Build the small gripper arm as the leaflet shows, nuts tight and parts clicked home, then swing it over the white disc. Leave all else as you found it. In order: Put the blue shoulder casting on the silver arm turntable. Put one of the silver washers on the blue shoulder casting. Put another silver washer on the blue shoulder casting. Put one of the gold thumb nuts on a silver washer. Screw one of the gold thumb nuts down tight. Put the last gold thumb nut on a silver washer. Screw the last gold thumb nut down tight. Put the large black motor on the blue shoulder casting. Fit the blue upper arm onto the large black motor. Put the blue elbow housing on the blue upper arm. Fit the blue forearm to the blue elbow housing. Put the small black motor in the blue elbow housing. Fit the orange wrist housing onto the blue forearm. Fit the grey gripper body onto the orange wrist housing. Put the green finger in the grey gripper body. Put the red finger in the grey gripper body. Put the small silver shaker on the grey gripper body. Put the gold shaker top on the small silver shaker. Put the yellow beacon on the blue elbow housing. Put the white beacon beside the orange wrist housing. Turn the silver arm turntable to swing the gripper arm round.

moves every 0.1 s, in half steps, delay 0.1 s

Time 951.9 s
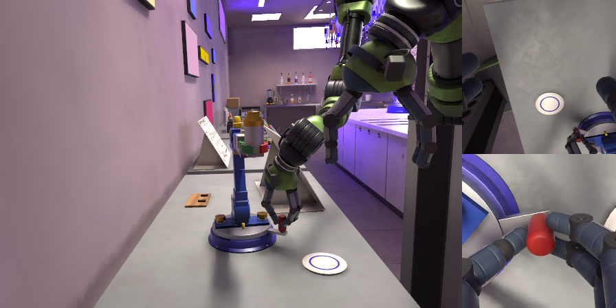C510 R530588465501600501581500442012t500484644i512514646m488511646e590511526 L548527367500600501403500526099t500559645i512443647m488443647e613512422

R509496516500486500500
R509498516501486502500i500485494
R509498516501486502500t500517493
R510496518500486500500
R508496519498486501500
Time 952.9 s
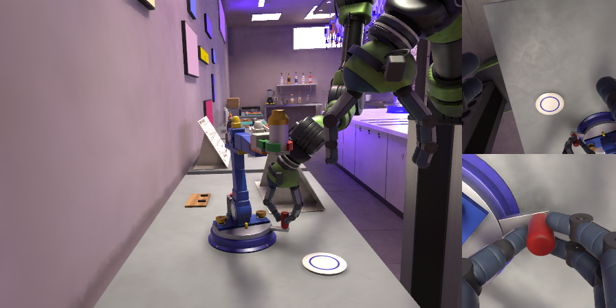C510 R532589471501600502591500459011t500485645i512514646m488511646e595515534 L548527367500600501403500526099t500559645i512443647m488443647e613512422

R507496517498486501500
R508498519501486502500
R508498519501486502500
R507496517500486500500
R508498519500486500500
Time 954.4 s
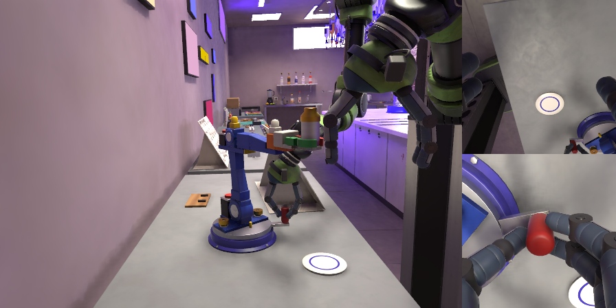C510 R534589480500600502599500488011t500484645i512514646m488511646e602518547 L548527367500600501403500526099t500559645i512443647m488443647e613512422

R504496520500486500500
R504496520500486500500
R504496520500486500500
R503496518500486500500
R503498518501486502500
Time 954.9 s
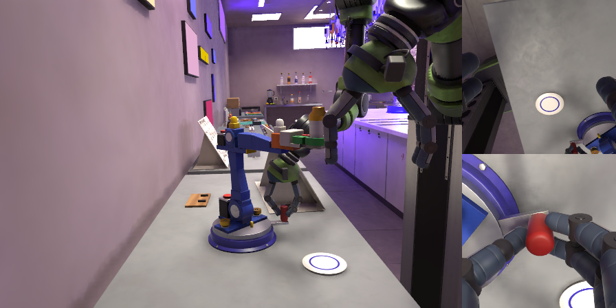C510 R534588483500600501600500497011t500484645i512514646m488511646e604518550 L548527367500600501403500526099t500559645i512443647m488443647e613512422

R501496518500486500500
R501498516498486501500
R501498516500486500500
R502498514500488500500
R502498512500492500500
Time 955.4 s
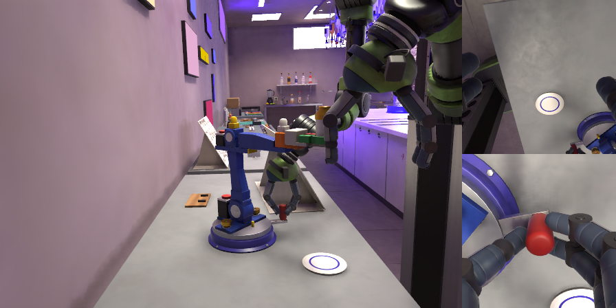C510 R533588486500600502600500508011t500484645i512514646m488511646e606518553 L548527367500600501403500526099t500559645i512443647m488443647e613512422

R502498508
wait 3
Rt500512495i500490496m500493497
Rt500503499i500498499m500498499
Rt500499500i500501500m500501500
Rt500498500i500502500m500502500
Rt500497500i500503500m500504500
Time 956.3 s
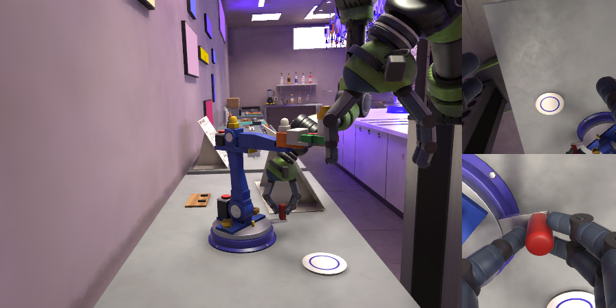C510 R533588487500600501599500510015t500482645i512515646m488512646e607518553 L548527367500600501403500526099t500559645i512443647m488443647e613512422

Rt500495500i500506500m500507500
Rt500485500i500514500m500517500
Rt500487500i500513500
Rt500492500i500510500
Rm500505500
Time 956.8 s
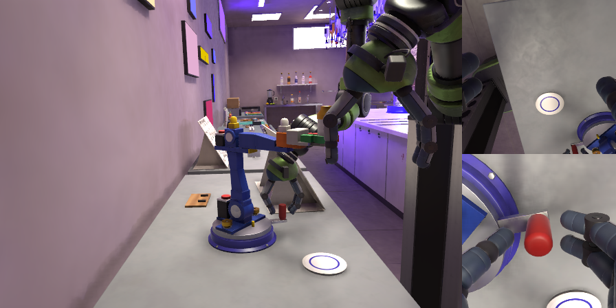C510 R533588487500600501600500510044t500468645i512529646m488529646e607518553 L548527367500600501403500526099t500559645i512443647m488443647e613512422

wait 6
R501500504
hold
hold
hold
R501484502
R503464503
R507444504
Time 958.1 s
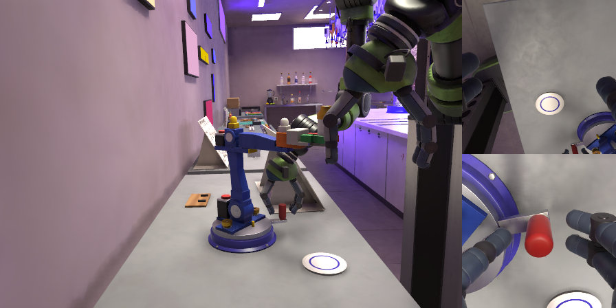C510 R533587487500600501600500510046t500468645i512531646m488530646e607518554 L548527367500600501403500526099t500559645i512443647m488443647e613512422

R516434506
R530430510500504500500
R541432513500506500500
R550438514500508500500
R554442513500508500500
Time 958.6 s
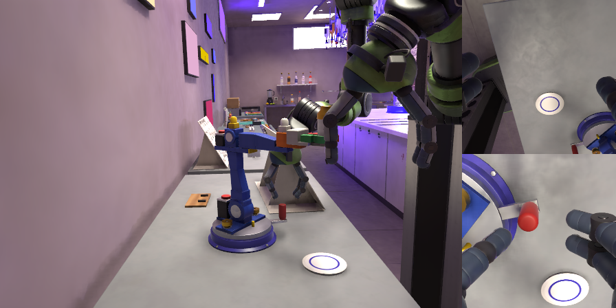C510 R538574488499600501600501508046t500468645i512531646m488530646e611518558 L548527367500600501403500526099t500559645i512443647m488443647e613512422

R557446516500508500500
R557446516499508498500
R558446518499508498500
R557448516499510498500
R557450516502508499500
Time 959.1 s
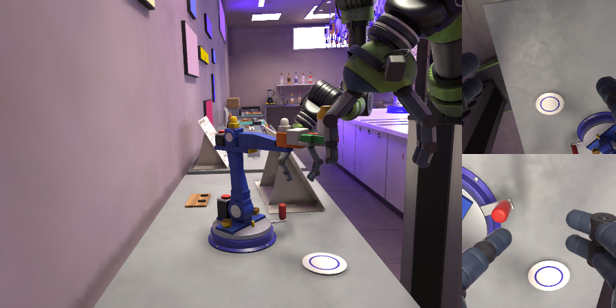C510 R548564491499600501600501503046t500468645i512531646m488530646e614518563 L548527367500600501403500526099t500559645i512443647m488443647e613512422

R555452515500508500500
R546460513500506500500
R537470512499506498500
R523482508
hold
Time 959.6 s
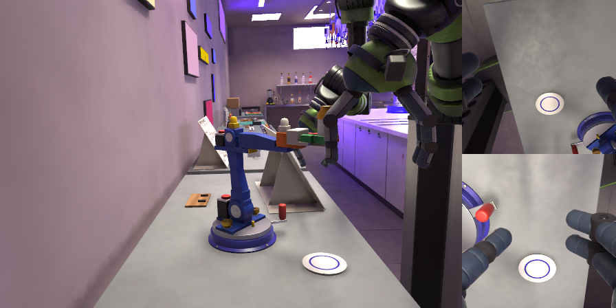C510 R558555493499600501600501497046t500468645i512531646m488530646e615517568 L548527367500600501403500526099t500559645i512443647m488443647e613512422

R505496503
hold
hold
hold
hold
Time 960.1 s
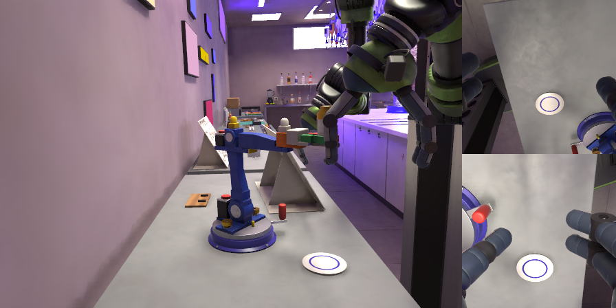C510 R560554494500600501600500496046t500468645i512531646m488530646e615517569 L548527367500600501403500526099t500559645i512443647m488443647e613512422

hold
hold
hold
hold
